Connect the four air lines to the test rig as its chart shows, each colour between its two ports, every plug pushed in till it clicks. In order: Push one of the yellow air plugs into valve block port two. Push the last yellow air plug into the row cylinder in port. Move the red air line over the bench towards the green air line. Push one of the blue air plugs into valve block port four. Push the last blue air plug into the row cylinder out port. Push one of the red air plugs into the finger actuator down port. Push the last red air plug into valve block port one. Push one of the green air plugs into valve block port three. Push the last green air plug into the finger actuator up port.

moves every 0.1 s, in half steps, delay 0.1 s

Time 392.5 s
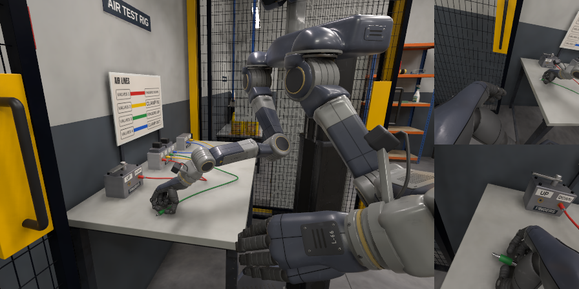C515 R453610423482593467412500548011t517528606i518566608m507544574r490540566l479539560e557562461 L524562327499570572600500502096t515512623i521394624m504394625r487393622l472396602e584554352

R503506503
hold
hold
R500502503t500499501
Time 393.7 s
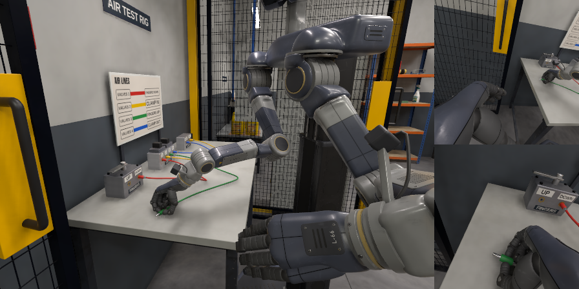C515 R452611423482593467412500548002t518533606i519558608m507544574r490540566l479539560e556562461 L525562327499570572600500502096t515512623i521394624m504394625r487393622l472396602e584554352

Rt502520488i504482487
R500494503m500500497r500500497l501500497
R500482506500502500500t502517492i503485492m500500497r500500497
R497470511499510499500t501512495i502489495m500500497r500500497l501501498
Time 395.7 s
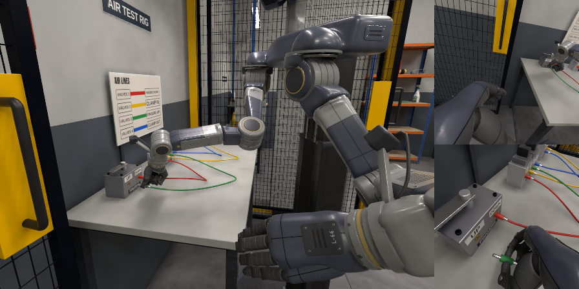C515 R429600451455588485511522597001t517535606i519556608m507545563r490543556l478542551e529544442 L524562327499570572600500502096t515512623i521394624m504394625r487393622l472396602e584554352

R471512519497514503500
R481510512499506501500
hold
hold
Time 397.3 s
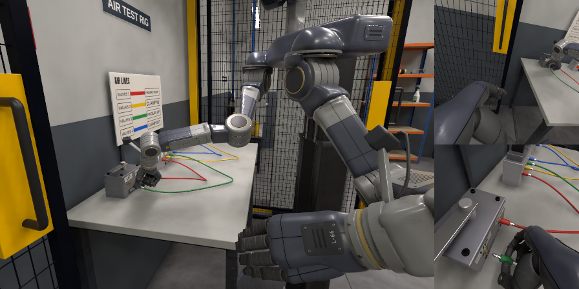C515 R423602454453587488521524595001t517535606i519556608m507545563r490543556l478542551e518541444 L524562327499569572600500502096t515512623i521394624m504394625r487393622l472396602e584554352

hold
Rt503510495
hold
hold
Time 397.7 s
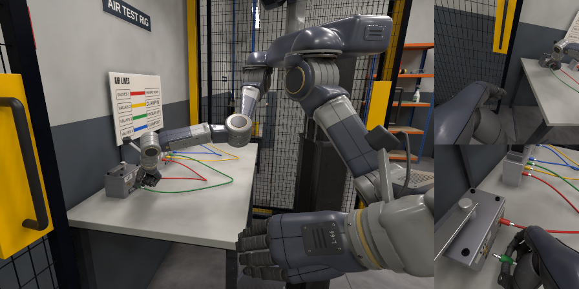C515 R423602454453587488521524595001t518535606i519556608m507545563r490543556l478542551e518541444 L524562327499569572600500502096t515512623i521394624m504394625r487393622l472396602e584554352

R497498506
R491498508
R488500508
R488500505
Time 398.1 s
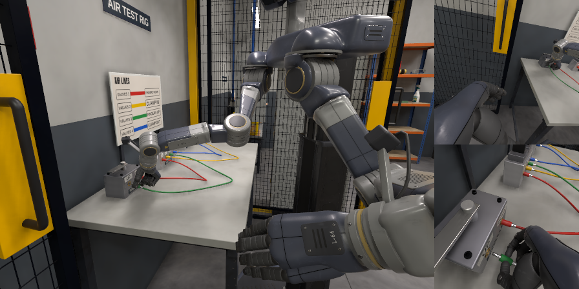C515 R421602455453587488521524595001t519535606i519556608m507545563r490543556l478542551e517541444 L525562327499569572600500502096t515512623i521394624m504394625r487393622l472396602e584554352

R490498504
R491498502
R493498504499500499500
R496496504497500494500t502511494i502489493
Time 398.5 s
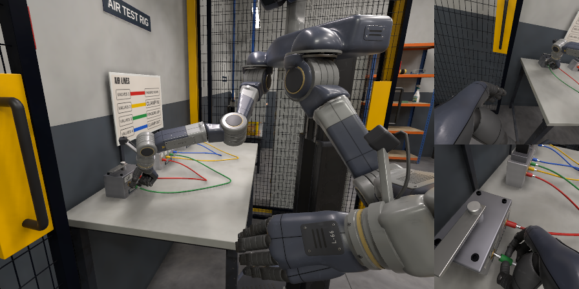C515 R419602456453587488521524595001t519535606i519556608m507545563r490543556l478542551e515540445 L524562327499569572600500502096t515512623i521394624m504394625r487393622l472396602e584554352

R497494503495504483500
R499492501494506473500t502514493i502487492
R499490501493506469500t502516491i503485490
R497490503493506471500t503518490i503483488
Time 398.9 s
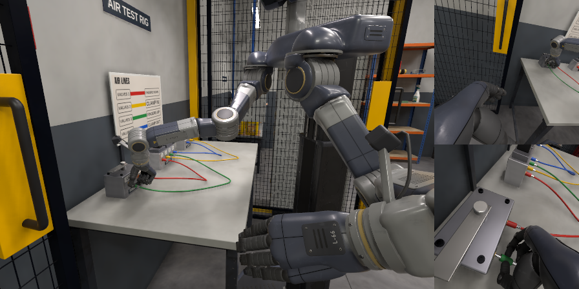C515 R419601455466593486527524593001t519535606i520556608m507545563r490543556l478542551e507536446 L525562327499569572600500502096t515512623i521394624m504394625r487393622l472396602e584554352

R497492503496502484500t503520488i503481486
Rt504522486i505479484
R498498507
R495498507499502499500
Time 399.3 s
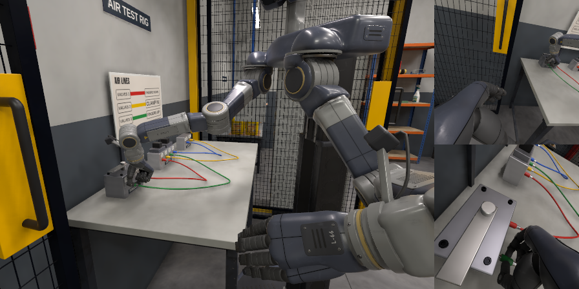C515 R419600455475596484530523592000t518535606i519556608m507545563r490543556l478542551e500531448 L524562327499569572600500502096t515512623i521394624m504394625r487393622l472396602e584554352

R494498508
R494498508
R494498508
hold
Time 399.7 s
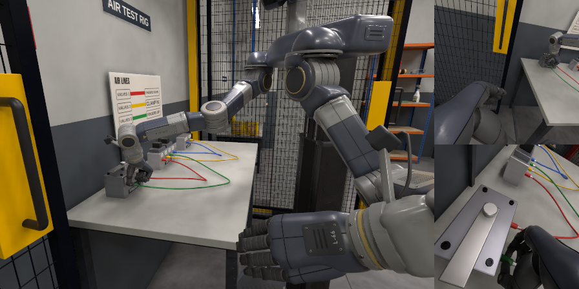C515 R418600455476596484531523592000t518535606i519556608m507545563r490543556l478542551e498530449 L525562327499569572600500502096t515512623i521394624m504394625r487393622l472396602e584554352

hold
hold
R495498507
R491498508
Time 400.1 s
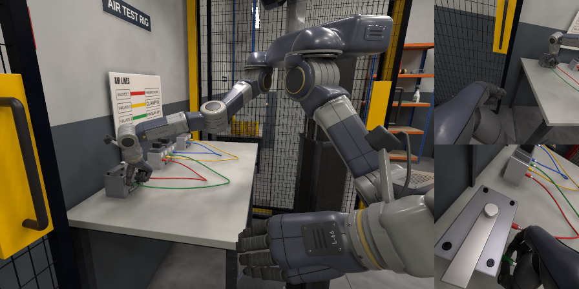C515 R418600455476596484531523592000t518535606i519556608m507545563r490543556l478542551e498530450 L525562327499569572600500502096t515512623i521394624m504394625r487393622l472396602e584554352

R487498509
R484498509
R481498509
R481498509
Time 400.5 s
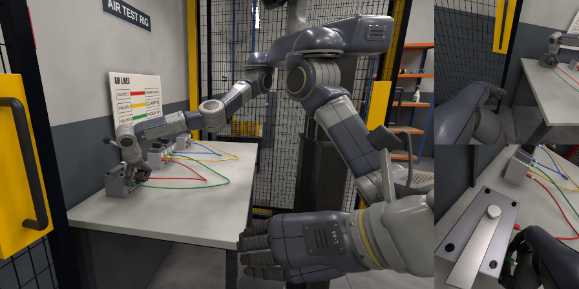C515 R417600456476596484531523592000t517536606i518556608m507545563r490543556l478542551e496529451 L525562327499569572600500502096t515512623i521394624m504394625r487393622l472396602e584554352

R481498509
R486498508
R493498507t504521486i505479484
R500498506
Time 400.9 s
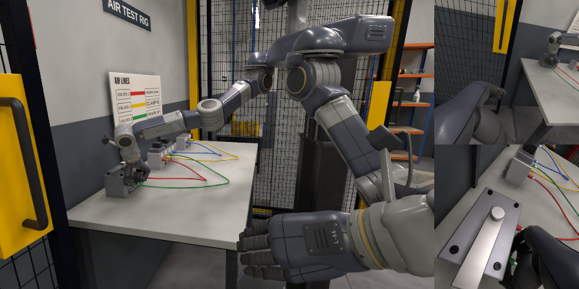C515 R416600456476596484531523592000t516536605i518556608m507545563r490543556l478542551e494529453 L525562327499569572600500502096t515512623i521394624m504394625r487393622l472396602e584554352

R507498505
R513498502500500500500
R514498501
hold
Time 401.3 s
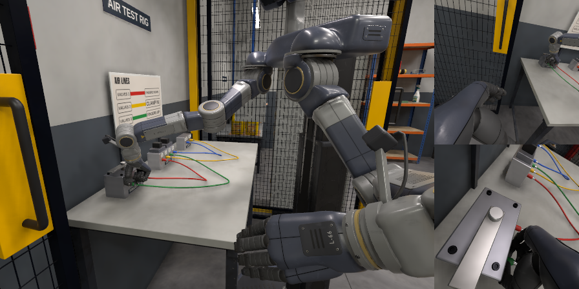C515 R416600456475596484531523592000t517535606i519556608m507545563r490543556l478542551e496530451 L524562327499569572600500502096t515512623i521394624m504394625r487393622l472396602e584554352

hold
hold
R508500503t502517490i503484489
R507498502t500506497i501494497
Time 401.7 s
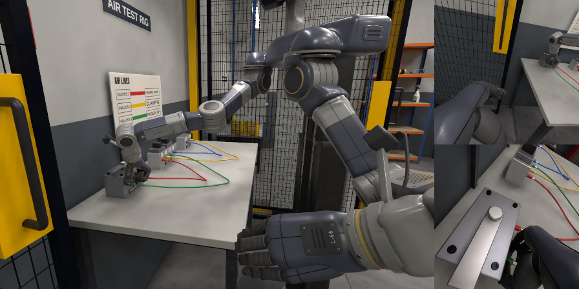C515 R416600456476596484531523592000t518535606i519556608m507545563r490543556l478542551e497530450 L524562327499570572600500502096t515512623i521394624m504394625r487393622l472396602e584554352

R507496502t500499500i500501500
R507492502t500498500i499502500
R514476498t500497501i499503500
R521456497t500496500i500504499
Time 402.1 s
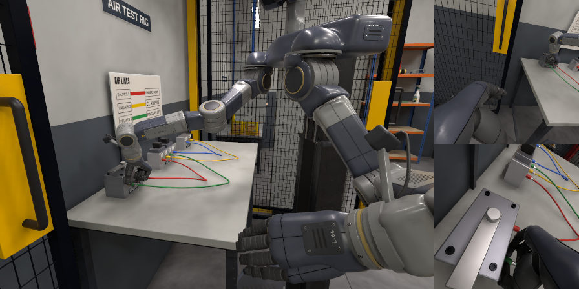C515 R417599456476596484531523592003t518533606i518558608m507545563r490543556l478542551e497530450 L525562327499570572600500502096t515512623i521394624m504394625r487393622l472396602e584554352

R537434493503500500500t500495500i499508499m500499505r500498504l500498503
R551418491506500497500i499506499m500499506r500499503l500499503
R569414486509500498500i499504500m500500506r500498507l501498506
R583420484510500496500m499500506r500499504l501499503
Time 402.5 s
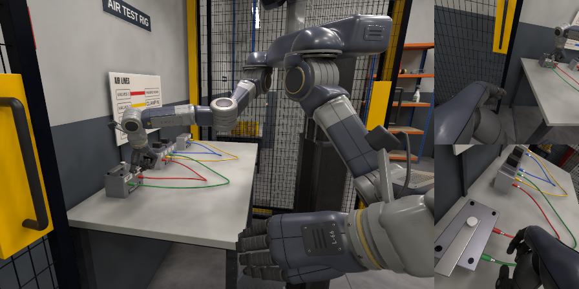C515 R426583454476596486531521593011t518528607i517565607m507544568r490542559l478541553e506527442 L525562327499569572600500502096t515512623i521394624m504394625r487393622l472396602e584554352

R590432483512500495500m499500505l501498504
R586444484512500495500m500500504r500500502
R566460489510500496500m500500502l500499502
R543476493509500498500i500499500r500500502l500500502
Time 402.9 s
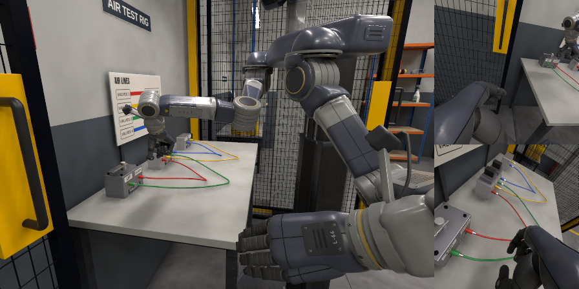C515 R444570450479598494531513594012t518528607i517566608m506544573r490541563l479539558e523525434 L525562327499569572600500502096t515512623i521394624m504394625r487393622l472396602e584554352

R521490497506502497500r500500502
hold
hold
R503498503
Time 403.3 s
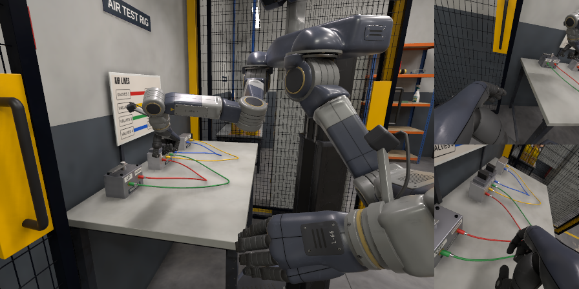C515 R448568450480598497532509594012t518528607i517566608m506544574r490541565l478539559e527525433 L524562327499569572600500502096t515512623i521394624m504394625r487393622l472396602e584554352

hold
hold
hold
hold
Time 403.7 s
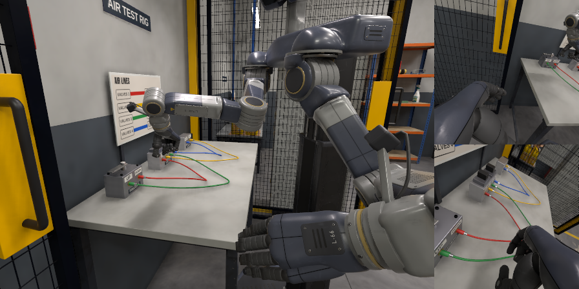C515 R448568450480598497532509594012t518528607i517566608m506544574r490541566l478539559e527525433 L525562327499569572600500502096t515512623i521394624m504394625r487393622l472396602e584554352

hold
hold
hold
hold
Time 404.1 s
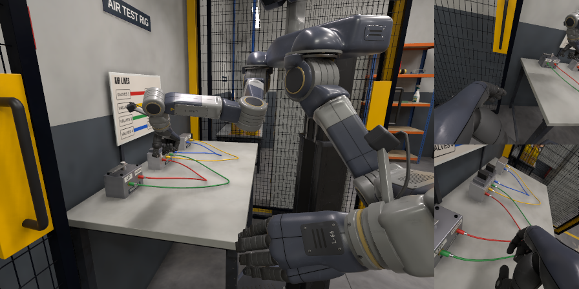C515 R448568450480598497532509594012t518528607i517566608m506544574r490541566l478539559e527525433 L524562327499569572600500502096t515512623i521394624m504394625r487393622l472396602e584554352

hold
hold
hold
hold
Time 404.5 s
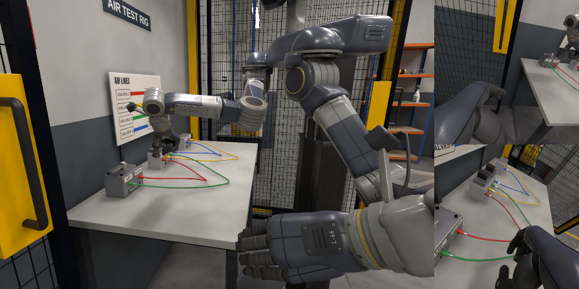C515 R448568450480598497532509594012t518528607i517566608m506544574r490541566l478539559e527525433 L524562327499569572600500502096t515512623i521394624m504394625r487393622l472396602e584554352

done
